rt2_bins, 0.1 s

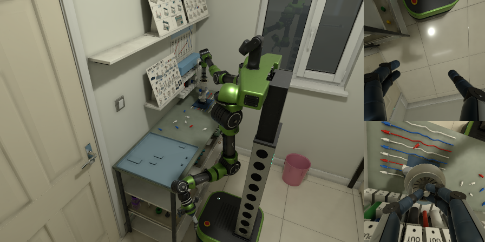R 592 -755 1077, -5 7 -100, -34 94 8, 3, tips 0 -10 145, 12 11 146, -12 9 147. L 162 476 753, 0 0 -100, -94 34 0, 98, tips 0 58 146, 12 -57 147, -12 -57 147. Base. Camera -173 1217 1980, 37 -74 -56, -89 -45 0

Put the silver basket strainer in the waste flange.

0 128 129 128 128 128 128 255 128 128 128 128 128 128 128 128 128 128 128 128 128 128 128 57 128 128 128 128 128 128 128 128 128 128 128 128
